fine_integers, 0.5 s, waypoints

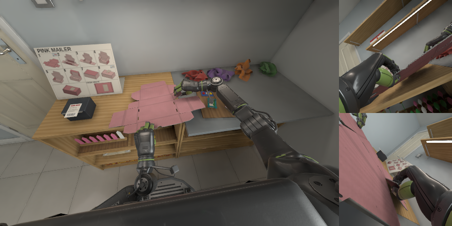R 600 -130 68, 30 59 -75, -1 79 62, 0, tips 16 42 121, 22 59 124, 6 56 122, -10 41 57, -21 40 52. L 375 36 94, 89 -5 -45, -45 -1 -89, 0, tips 16 -38 123, 24 -52 125, 7 -51 124, -10 -43 56, -22 -42 51. Base. Head -8 52. Camera 96 -11 541, 61 -9 -79, -14 -99 0
59965,-13000,6802,1321,26918,9357,38,1645,4196,12091,2249,5893,12443,648,5574,12247,-951,4087,5741,-2112,3997,5216,37513,3572,9435,-15400,15770,-10055,0,1583,-3789,12281,2379,-5152,12450,663,-5058,12397,-1009,-4315,5588,-2206,-4213,5081,0,0,0,-1409,9060

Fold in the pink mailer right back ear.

59960,-13033,6779,1318,26919,9340,0,1702,5725,11553,2168,4674,12049,528,4766,11958,-1014,4356,5561,-2112,4097,5116,37514,3567,9438,-15400,15784,-10032,0,1581,-5778,11392,2060,-4253,11973,534,-4192,11872,-1020,-4339,5577,-2170,-4214,5072,9,15,-2,-1409,9058
